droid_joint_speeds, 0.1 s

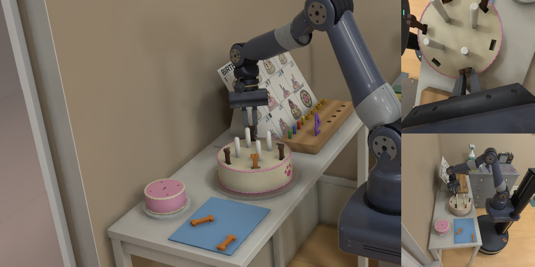R joints 14 37 77 12 77 -138, 503 -67 950, -14 24 -96, 87 50 0, 12. Torso joints 465. Base. Camera -323 1450 1740, 50 -76 -41, -85 -51 -11

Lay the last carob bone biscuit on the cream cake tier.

[0.17, 0.28, -0.24, 0.28, 0.36, -0.21, 0.90, 0.000, 0.000, 0.000, 0.00]
